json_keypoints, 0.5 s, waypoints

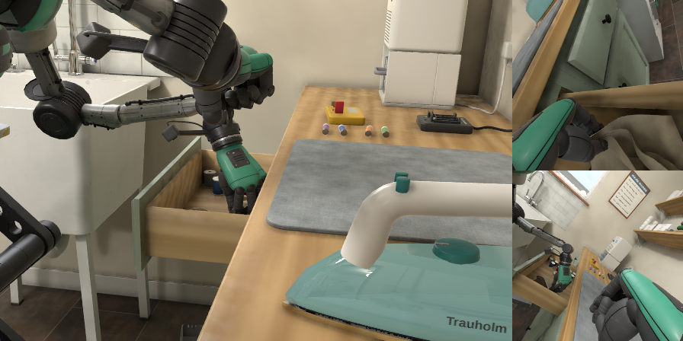R 481 -60 315, 5 49 -87, 8 87 49, 0, tips 21 44 80, 17 48 125, 6 44 74, -10 40 67, -22 39 60. L 439 272 50, 4 16 -99, -65 75 10, 0, tips 16 -37 126, 23 -53 126, 3 -52 125, -13 -47 122, -27 -49 109. Camera 607 -720 471, -13 94 -31, 99 15 3
{"right": {"points": [474.7, -118.5, 419.8, 479.8, -68.5, 310.4, 481.3, -51.2, 320.2], "thumb": [21.1, 44.1, 80.5], "index": [17.2, 47.8, 124.5], "middle": [6.1, 43.8, 74.2], "ring": [-10.0, 40.0, 66.5], "little": [-22.1, 38.8, 59.7]}, "left": {"points": [434.8, 252.2, 168.6, 432.7, 279.4, 51.3, 445.7, 264.3, 49.3], "thumb": [15.5, -37.2, 125.5], "index": [23.2, -52.8, 126.5], "middle": [3.1, -51.7, 125.4], "ring": [-13.1, -47.2, 121.9], "little": [-27.0, -49.2, 109.5]}}

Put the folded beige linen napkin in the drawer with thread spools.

{"right": {"points": [474.6, -118.3, 419.9, 479.7, -68.3, 310.4, 481.2, -50.9, 320.3], "thumb": [21.1, 44.0, 80.5], "index": [17.1, 47.6, 124.6], "middle": [6.1, 43.8, 74.1], "ring": [-9.8, 39.8, 67.1], "little": [-22.1, 38.8, 59.6]}, "left": {"points": [436.4, 255.9, 152.1, 436.3, 283.0, 34.8, 445.7, 265.5, 32.4], "thumb": [17.1, -63.9, 114.6], "index": [19.6, -37.7, 120.2], "middle": [4.1, -46.0, 122.6], "ring": [-12.3, -44.4, 120.6]}}
